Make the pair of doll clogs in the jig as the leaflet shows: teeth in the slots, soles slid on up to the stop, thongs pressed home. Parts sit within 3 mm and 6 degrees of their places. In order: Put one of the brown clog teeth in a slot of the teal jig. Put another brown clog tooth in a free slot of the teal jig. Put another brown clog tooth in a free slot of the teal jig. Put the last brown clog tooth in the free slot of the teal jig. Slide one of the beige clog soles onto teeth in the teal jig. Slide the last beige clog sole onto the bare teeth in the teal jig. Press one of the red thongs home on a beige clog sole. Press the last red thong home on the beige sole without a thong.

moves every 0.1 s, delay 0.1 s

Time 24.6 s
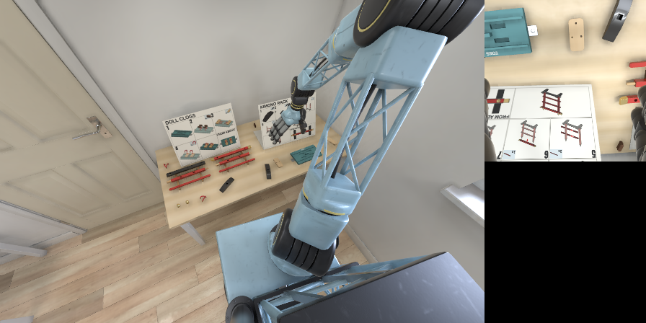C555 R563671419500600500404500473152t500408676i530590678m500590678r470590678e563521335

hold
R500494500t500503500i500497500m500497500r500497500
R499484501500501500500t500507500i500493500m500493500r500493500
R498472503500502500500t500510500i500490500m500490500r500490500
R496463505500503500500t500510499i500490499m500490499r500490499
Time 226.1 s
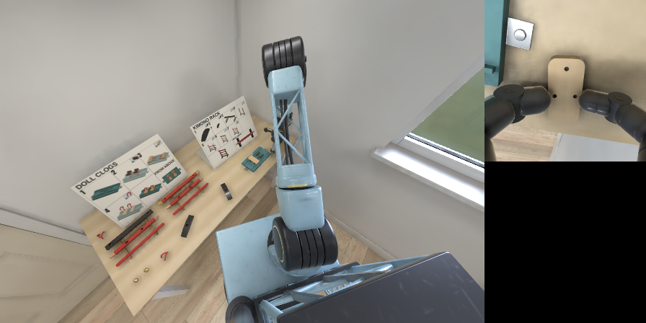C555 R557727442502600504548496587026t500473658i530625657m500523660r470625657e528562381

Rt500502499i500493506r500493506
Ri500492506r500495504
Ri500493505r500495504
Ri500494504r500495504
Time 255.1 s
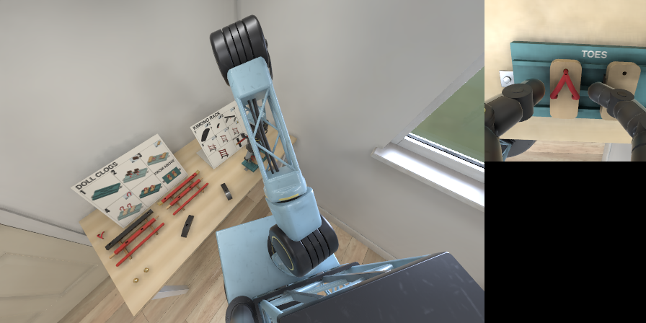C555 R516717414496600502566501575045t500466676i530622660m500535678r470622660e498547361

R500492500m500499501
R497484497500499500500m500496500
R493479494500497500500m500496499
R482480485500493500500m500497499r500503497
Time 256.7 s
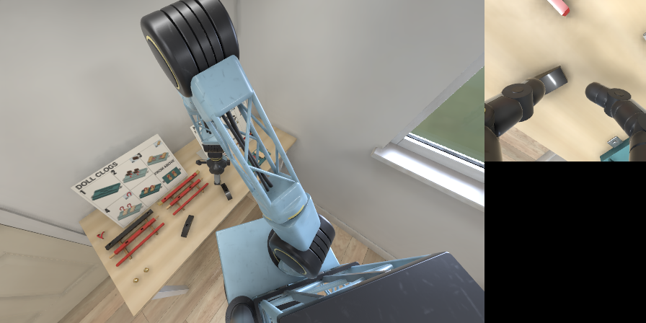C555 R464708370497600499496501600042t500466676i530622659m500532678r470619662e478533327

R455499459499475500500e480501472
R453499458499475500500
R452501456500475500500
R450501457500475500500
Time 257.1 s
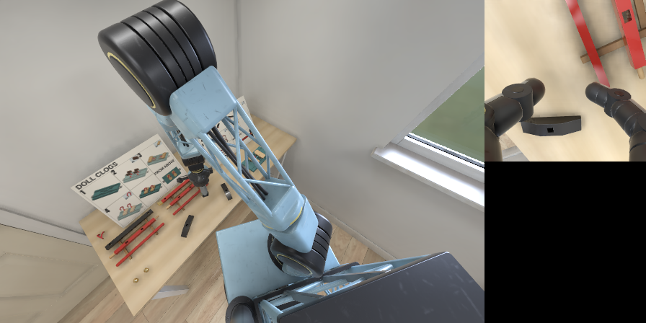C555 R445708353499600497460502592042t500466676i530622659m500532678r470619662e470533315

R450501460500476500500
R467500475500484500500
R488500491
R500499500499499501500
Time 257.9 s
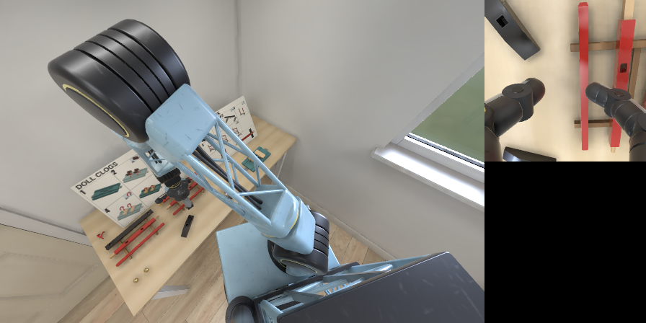C555 R426709337500600496432503574042t500466676i530622659m500532678r470619662e462535304

R466497472500481499500
R455498462500476499500e482508472
R452500460500475499500
R451501460500475500500
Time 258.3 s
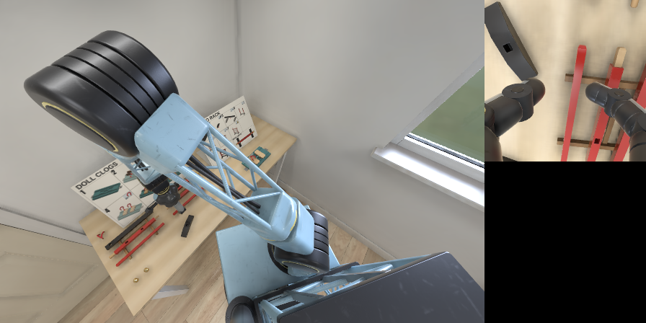C555 R414708327502600497418503557042t500466676i530622659m500532678r470619662e458537298

R449500460500475500500
R448500461500475500500
R447499464501476500500
R445499469500477501500e481519483
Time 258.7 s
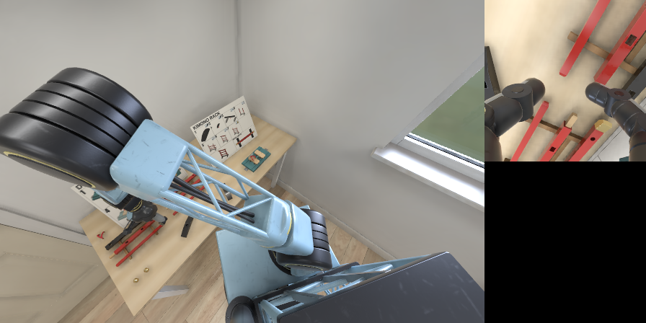C555 R393708310504600498403504523042t500466676i530622659m500532678r470619662e450543288

R443500473500478501500e479523488
R440501480500478501500e477527494
R438502487500479501500
R436501493500480501500
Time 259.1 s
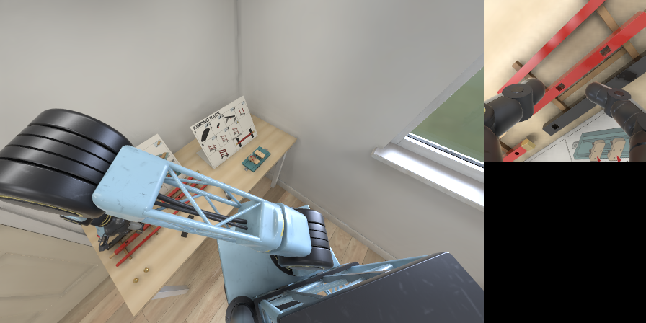C555 R369708299505600500401504490042t500466676i530622659m500532678r470619662e441553283

R436501499500481501500
R438501503500482501500
R443502507501484501500
R450502507501486501500
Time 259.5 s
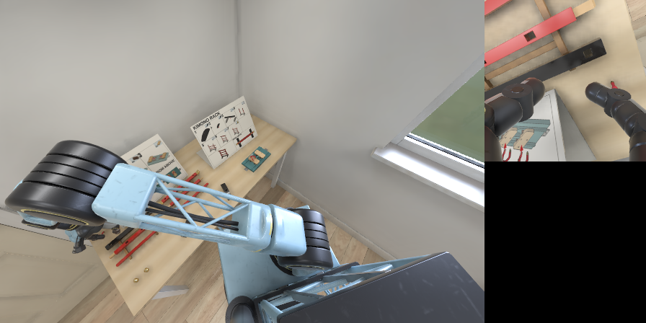C555 R343709297505600501408505462042t500466676i530622659m500532678r470619662e431569285

R459503507500489501500
R469506506500493501500
R479510506500495501500
R489512503
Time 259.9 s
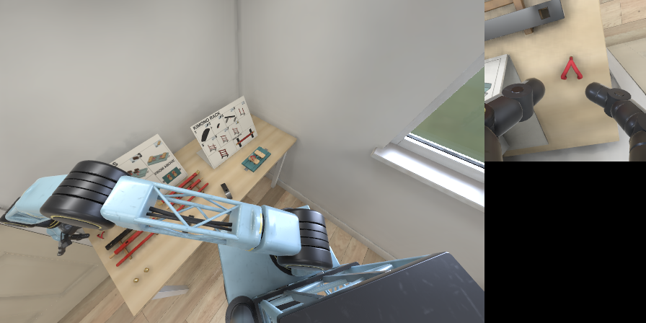C555 R325710300505600502415506447042t500466676i530622659m500532678r470619662e423587288

R496511501
R500506500
hold
R501499500500500501500
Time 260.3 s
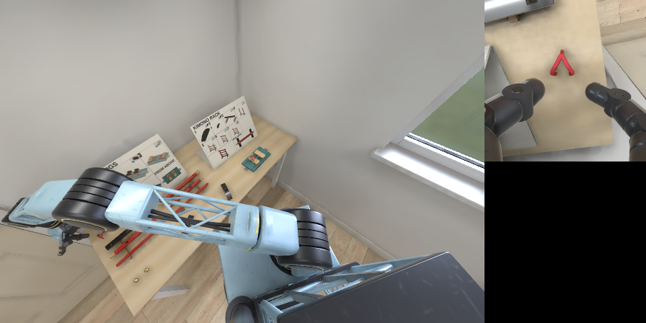C555 R322714301505600502416505445042t500466676i530622659m500532678r470619662e421593289

hold
R500499500
hold
hold
hold
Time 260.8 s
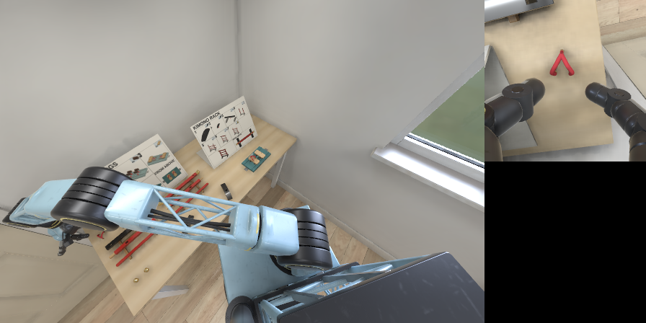C555 R322714301504600502416504445042t500466676i530622659m500532678r470619662e421592289

R504506498
R507513497500501500500
R506518497
R503518499
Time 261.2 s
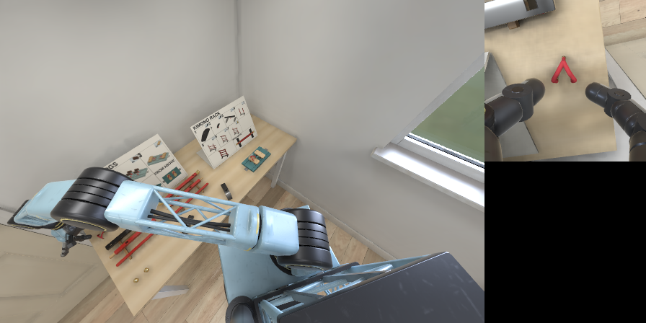C555 R323718300504600502416505446042t500466676i530622659m500532678r470619662e421592289

R501513500
R500507501
hold
hold
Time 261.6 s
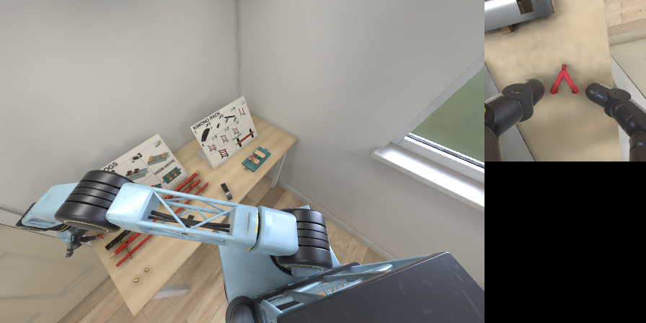C555 R323723300504600502416505446042t500466676i530622659m500532678r470619662e420595289

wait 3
Rt500504500i500503497m500497500
R501500500t500508500m500493500
Rm500490500
Rt500506500i500503497m500495500
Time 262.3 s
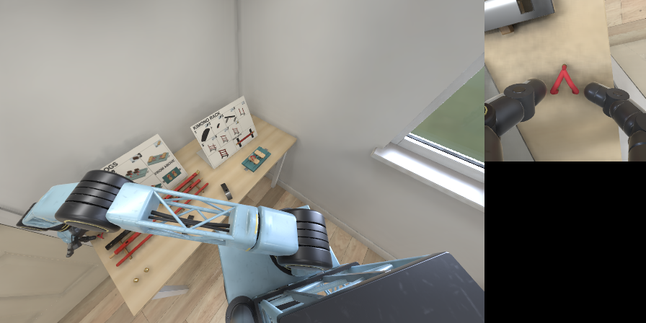C555 R324723300504600502416504446036t500469676i530622660m500529678r470619662e420595289

Rt500506500m500495500
Rt500503499i500503497m500497499
Rt500504498i500500499m500493497r500502498
Ri500498502r500499500
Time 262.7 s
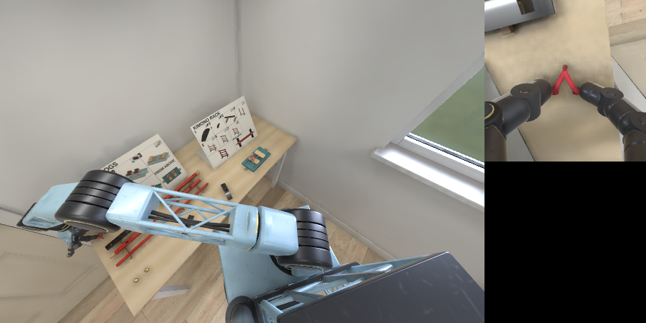C555 R324723300504600502416504446027t500474677i530621661m500525679r470619662e420595289

Rt500505499i500497502m500492498r500498502
Rt500505499i500498502r500499501
R500498500
R500496500
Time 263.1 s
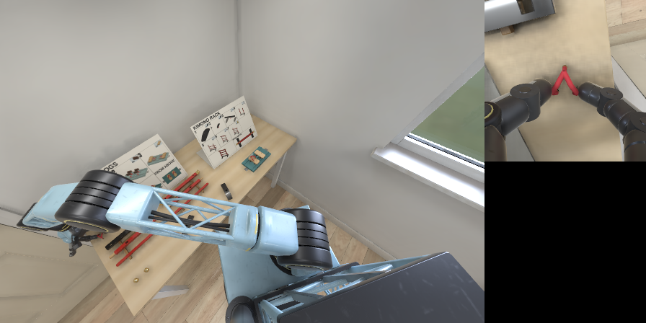C555 R324723300504600502416504446026t500474676i530614666m500524678r470614666e420595289

R500489500i500499500m500493498r500499500
R500481500500501500500e503488495
R502471500500504500500i500497502r500499500e506480494
R508463499500508500500i500494504r500495503
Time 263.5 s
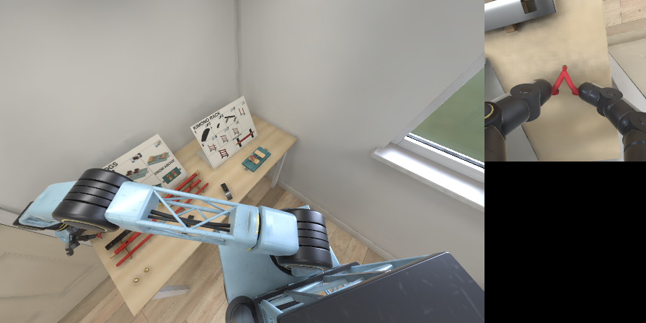C555 R324718300504600502415504447026t500474676i530613666m500524678r470613666e422590287

R520463498500511500500r500493504
R535468496500513500500
R549477495500514499500
R559487495500516499500i500498501r500498501
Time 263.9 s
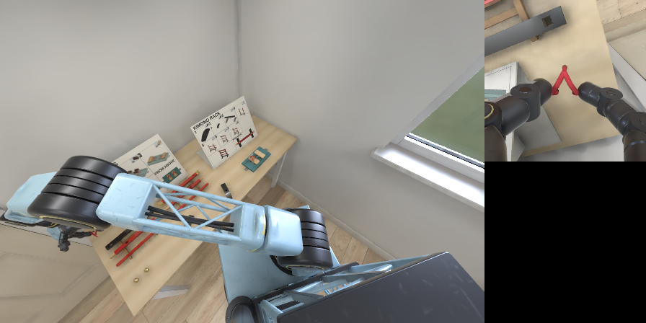C555 R331705299503600502409504459026t500474676i530608670m500524678r470607670e427576286

R564494495500518499500
R566498498500519499500
R565498504500520499500e528464493
R565500511499521499500e526469496
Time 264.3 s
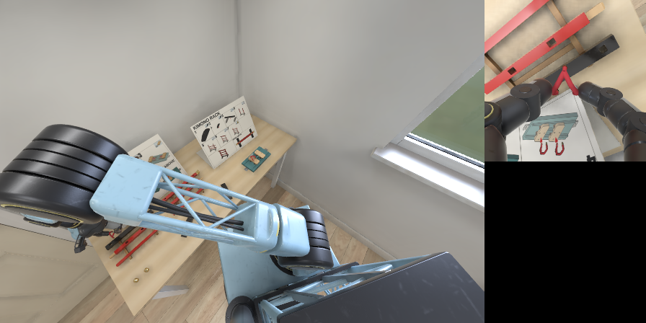C555 R357701298503600501401503483026t500474676i530606671m500524678r470605670e440555283

R563501516499521499500e524473501
R560502522500522499500e521477506
R557502528500523499500e519481510
R554501533500523499500
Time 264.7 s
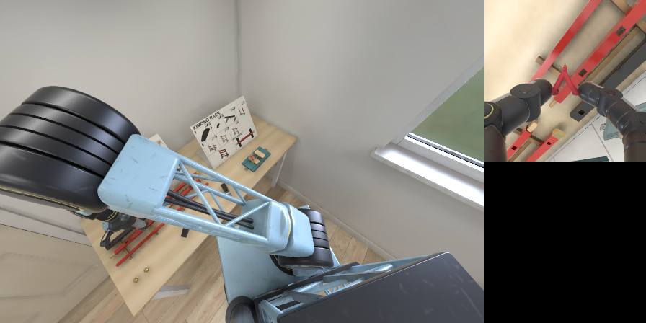C555 R383702304503600499401503515026t500474676i530606671m500524678r470605670e450542282

R552500537500523499500
R551500539500523499500
R550500542499524499500
R548500545499524499500
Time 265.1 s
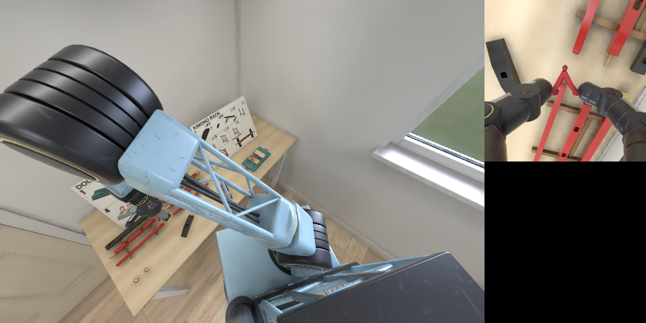C555 R405702319503600498412503547026t500474676i530606671m500524678r470605670e458535290

R547499546500524499500
R548497545500524499500e514493520
R543497539500521499500
R525498524500512499500
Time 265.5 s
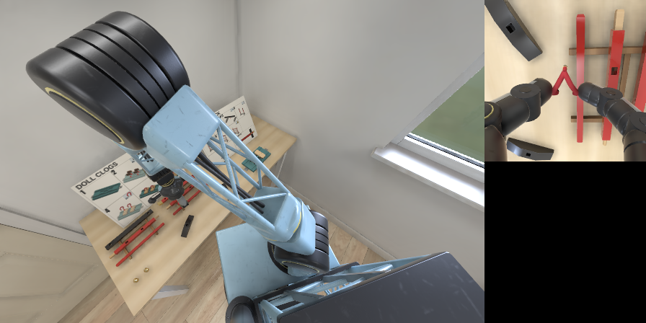C555 R426702338502600496434504575026t500474676i530606671m500523678r470605670e465532300

R508499508
R499500499501500500500
R499500499
hold
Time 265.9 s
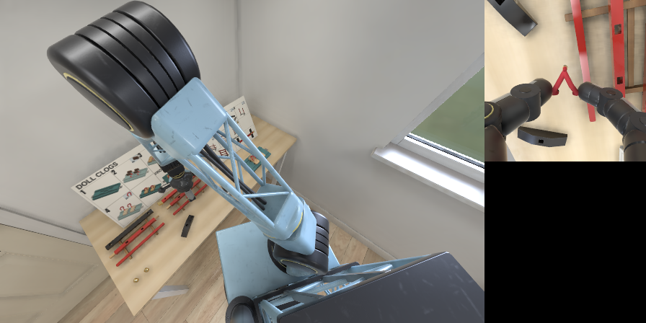C555 R432701344502600496443504582026t500475676i530606671m500523678r470605670e467531303

hold
R521501514500510499500
R542503529500520499500
R553504541500524500500
